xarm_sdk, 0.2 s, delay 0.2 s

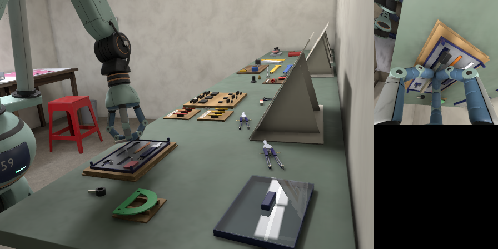R 347 163 35, 23 -20 -95, 97 14 21, 3, tips 0 -13 132, 7 5 131, -5 5 132. Base. Camera 899 -492 316, -48 83 -28, 88 48 -7
arm.set_servo_cartesian([346.9, 163.0, 34.7, 167.7, 12.9, 95.7])
arm.set_gripper_position(18)
arm.move_thumb(0.0, -13.0, 132.5)
arm.move_index(6.9, 5.0, 131.2)
arm.move_middle(-5.1, 4.5, 131.9)
base.move(0.0, 0.0, 0.0)

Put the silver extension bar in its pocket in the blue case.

arm.set_servo_cartesian([348.0, 163.6, 27.7, 167.2, 12.9, 95.6])
arm.set_gripper_position(0)
arm.move_thumb(0.0, -8.0, 129.3)
arm.move_index(1.9, 1.0, 127.1)
arm.move_middle(0.6, -0.5, 127.0)
